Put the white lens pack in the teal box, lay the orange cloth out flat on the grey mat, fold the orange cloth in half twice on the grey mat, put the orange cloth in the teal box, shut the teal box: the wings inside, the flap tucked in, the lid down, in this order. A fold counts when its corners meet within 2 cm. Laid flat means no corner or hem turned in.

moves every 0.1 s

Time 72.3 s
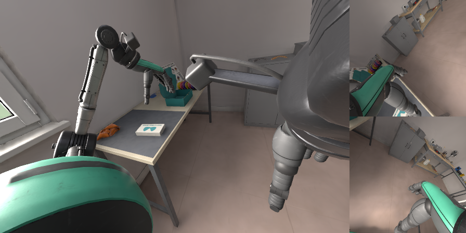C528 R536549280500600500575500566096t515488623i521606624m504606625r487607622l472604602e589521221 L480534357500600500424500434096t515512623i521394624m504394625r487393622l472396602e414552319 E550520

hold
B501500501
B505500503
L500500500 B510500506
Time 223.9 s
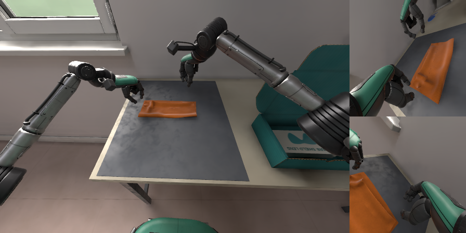C548 R510572365500600500469500595028t515525624i524568626m506568625r490540566l479539559e579546286 L457586354516598508435516425011t514472624i516436625m506456575r490459565l479461560e397571264 E503534

R474504494 L485492491498506495500i499498500
R475505494 L486493491498506495500
R476506495500499500500 L486494491498506495500
R476507495 L487496491498506496500
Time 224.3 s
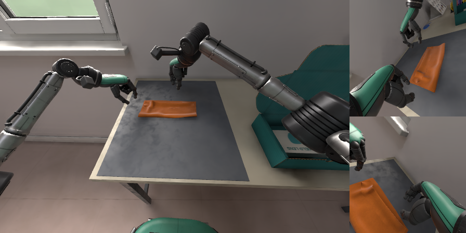C548 R499574363500600500467500594028t515525624i524568626m506568625r490540566l479539559e572547288 L451583350524597503430519431013t515473625i515434625m507456575r490459566l479461560e394570260 E503534

R475506495500499500500 L488497490498505496500
R474506495 L489497488497505496500
R474506494 L489497488497505496500
R473508494e483500502 L490497488497505496500
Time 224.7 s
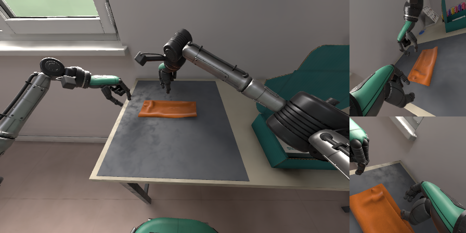C548 R488577360500600500466501594028t515525624i524568626m506568625r490540566l479539559e564548289 L446581345529596498426521436013t515473625i515434625m507456575r490459566l479461560e392569257 E503534

R472510494 L492498486497505497500
R472511494 L493498484497506497500
R473512494 L492498484497506497500
R479514496 L493498484497505496500
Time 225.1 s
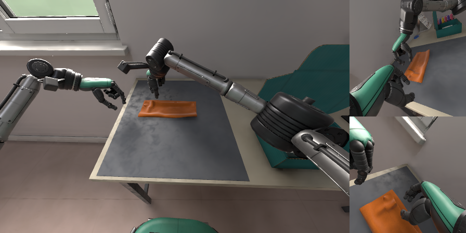C548 R476582358500600500466501594028t515525624i524568626m506568625r490540566l479539559e555549289 L443580339534594492422523442013t515473625i515434625m507456575r490459566l479461560e390569254 E503534

R487515497 L494498483497505496500
R495517499 L495498484498505497500
R500519500 L497499486498504498500
R501517499 L498499489498503498500
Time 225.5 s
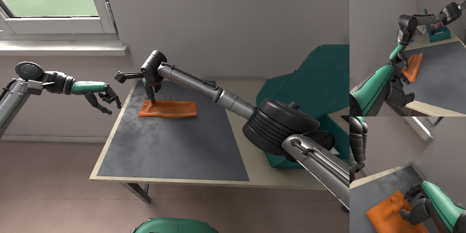C548 R473590357500600500466501594028t515525624i524568626m506568625r490540566l479539559e552552288 L441580332537592486420525446013t515473625i515434625m507456575r490459566l479461560e388569250 E503534

R500512499 L498499491498502498500
R500506499 L499499494499502499500
hold
R500500500
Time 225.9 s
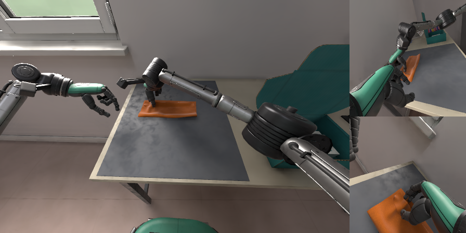C548 R473593357500600500466500594028t515525624i524568626m506568625r490540566l479539559e553554288 L440579329539591484419525448013t515473625i515434625m507456575r490459566l479461560e387569249 E503534

R500500500
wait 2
Rt500503500i500495500m500496500
Rt500504500i500494500m500495500
Ri500494500m500495500
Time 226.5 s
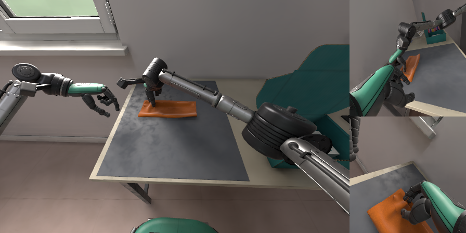C548 R473593357500600500466500594021t515528624i524563626m506564625r490540566l479539559e553554288 L440579329538591484419525448013t515473625i515434625m507456575r490459566l479461560e387569249 E503534

Rt500504501i500494500m500495500
Rt500503500i500494500m500495500
Rt500504500i500493500m500495500
Rt500506500i500493500m500494500
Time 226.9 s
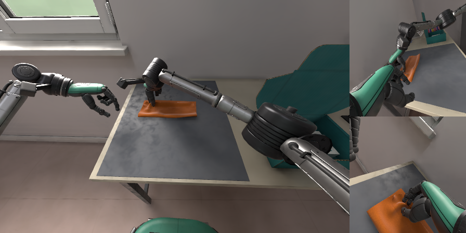C548 R473593357500600500466500594010t515532624i524556626m506558626r490540566l479539559e553554288 L440579329538591484419525448013t515473625i515434625m507456575r490459566l479461560e387569249 E503534

Ri500493499m500495500
Rt500505500i499493499m500494500
Rt500506500i499493499m500494500
Rt500506500m500494500
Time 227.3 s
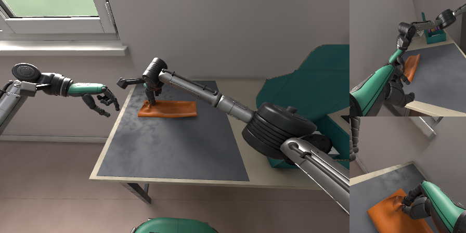C548 R473593357500600500466500594000t515536625i524549625m507552626r490540566l479539559e553554288 L440579329538591484419525448013t515473625i515434625m507456575r490459566l479461560e387569249 E503534

Rt500507499m500494499
Rt500508499i500498500m500497499
Rt501512496i499497499m499495497r500500499l500500499
Rt502519493i497493497m498492495r500500497l500500497
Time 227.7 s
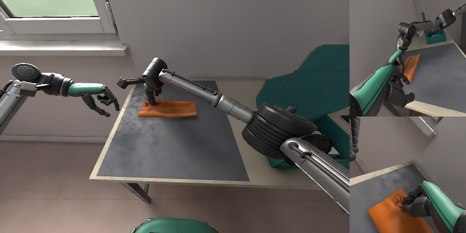C548 R473593357500600500466500594000t514538626i524548625m507551626r490540566l479539559e553554288 L440579329538591484419525448013t515473625i515434625m507456575r490459566l479461560e387569249 E503534

Rt503523491i497491496m498489494
Ri497492497r500500497l501500497
Rr500500497l501501498
Rr500500497l501501498
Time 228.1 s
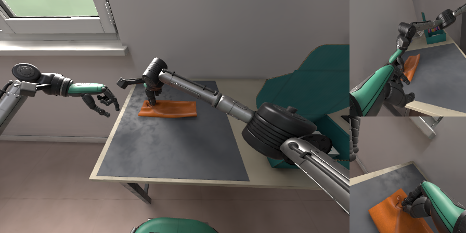C548 R473593357500600500466500594000t513538625i523546624m505550626r490540562l479540555e553554288 L440579329538591484419525448013t515473625i515434625m507456575r490459566l479461560e387569249 E503534

Rr500500497l500500498
R500499500500499501500r500500497l500500498
R501498500499499502500l500500498
R501497499499499504500r500501498l500501498
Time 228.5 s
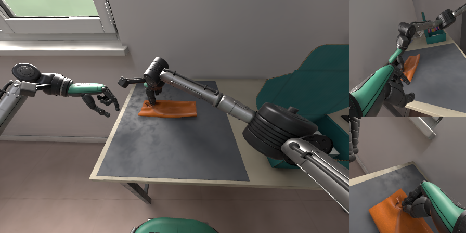C548 R473593357498600499465500594000t513538625i523546624m505550626r490540559l479540553e553554288 L440579329538591484419525448013t515473625i515434625m507456575r490459566l479461560e387569249 E503534

R502494498498499506500e510500500
R503492498497498508500r500501498l500501499
R503491497496498511500r499501499l500501499
R503492496495498512500
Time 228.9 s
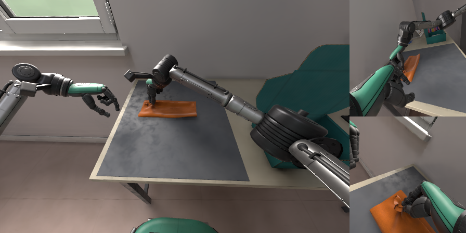C548 R473590356484599494463500593000t513538625i523546624m505550626r490541557l478542551e558555287 L440579329539591484419525448013t515473625i515434625m507456575r490459566l479461560e387569249 E503534

R503491495495498512500r499501499
R503492494495498512500r500502499
R504493493495498512500
R504493492494497513500
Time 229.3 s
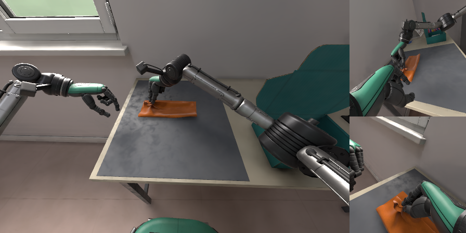C548 R474586353467593486460500592000t513538625i523546624m505550626r490543556l478542551e564559285 L440579329539591484419525448013t515473625i515434625m507456575r490459566l479461560e387569249 E503534

R503494491494497513500
R503495491495498512500
R503496491495498510500
R503496492496499509500
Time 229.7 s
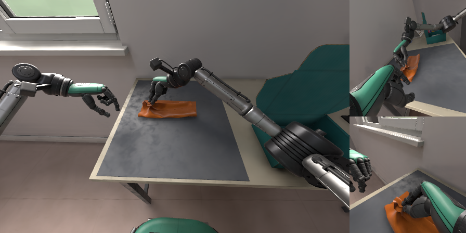C548 R475584349453585478457500590000t513538625i523546624m505550626r490543556l478542551e569564282 L440579329539591484419525448013t515473625i515434625m507456575r490459566l479461560e387569249 E503534

R501498493497499507500
R501500494498499504500
R500500497499499502500
R500500499
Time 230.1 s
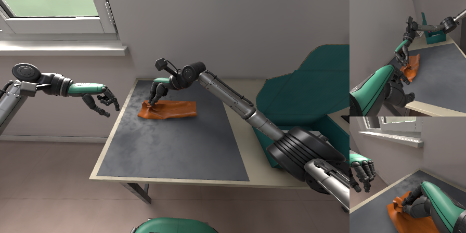C548 R475583347448582475456499590000t513538625i523546624m505550626r490543556l478542551e571566281 L440579329538591484419525448013t515473625i515434625m507456575r490459566l479461560e387569249 E503534

hold
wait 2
L501498501499498499500t500498500i500501500e498497499
L502496503498495499500
L503494504497493498500
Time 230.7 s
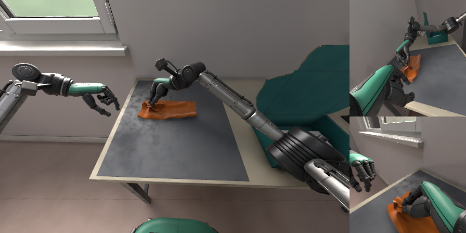C548 R475583347448582475456500590000t513538625i523546624m505550626r490543556l478542551e571566281 L441579330540590484421525445011t515472625i515435625m507456575r490459566l479461560e387568249 E503534

L505494506496491497500
L506494507494488496500
L508494508493486496500
L508494508494486496500
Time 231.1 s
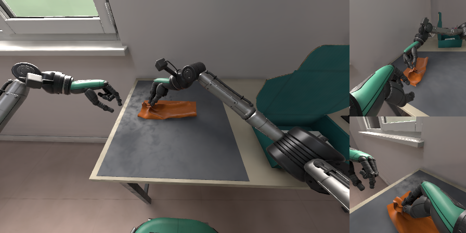C548 R475584347448582475456500590000t513538625i523546624m505550626r490543556l478542551e571567281 L444576333547587484433524430011t515471625i515435625m507456575r490459566l479461560e386568248 E503534

L508495507494486496500
L508496507494486496500
L509497507494486496500
L510496506493486496500
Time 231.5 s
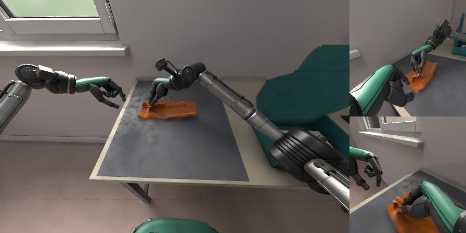C548 R475584347448582475456500590000t513538625i523546624m505550626r490543556l478542551e571566281 L448574336555582487450520416011t515471625i515435625m507456575r490459566l479461560e386568247 E503534

L510496505493486496500
L510497504494485496500
L510499504494485496500
L510499504494486495500
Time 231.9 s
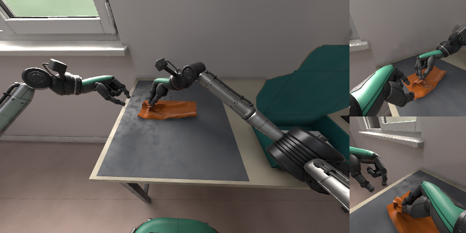C548 R475584347448582475456500590000t513538625i523546624m505550626r490543556l478542551e571566281 L452573339563577492471513405011t515471625i515435625m507456575r490459566l479461560e385568246 E503534

L511500503493486495500
L512500502493486496500
L512499502494486496500
L513499501495488497500
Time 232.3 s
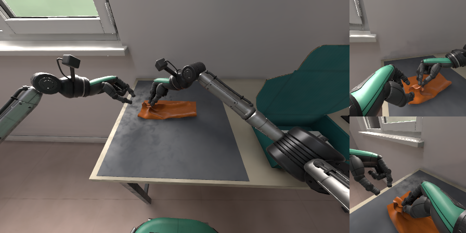C548 R475584347448582475456500590000t513538625i523546624m505550626r490543556l478542551e571566281 L457573340569572498493504400011t515471625i515435625m507456575r490459566l479461560e385568245 E503534

L513501500495490497500
L514506500
L515511500
L514513500
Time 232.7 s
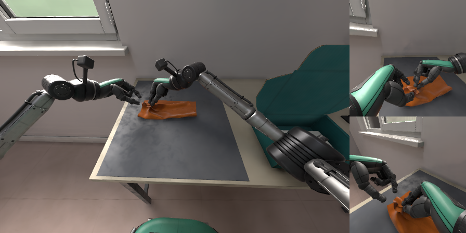C548 R475584347448582475456500590000t513538625i523546624m505550626r490543556l478542551e571566281 L464576340571570501501500400011t515471625i515435625m507456575r490459566l479461560e387570247 E503534

L512513499
L509511499
L506508499
L503505500
